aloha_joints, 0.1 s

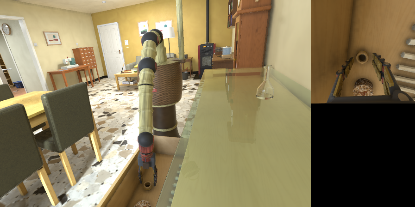R joints -11 95 22 30 -9 33 5, 688 100 53, 1 -9 -100, -23 97 -9, 64. Torso joints 306. Camera 1330 453 784, -87 -34 -35, -33 94 -11
[-0.186, 1.664, 0.385, 0.519, -0.158, 0.576, 0.083, 0.49, 0.306]

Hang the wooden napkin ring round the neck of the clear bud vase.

[-0.179, 1.751, 0.331, 0.460, -0.153, 0.599, 0.074, 0.49, 0.306]
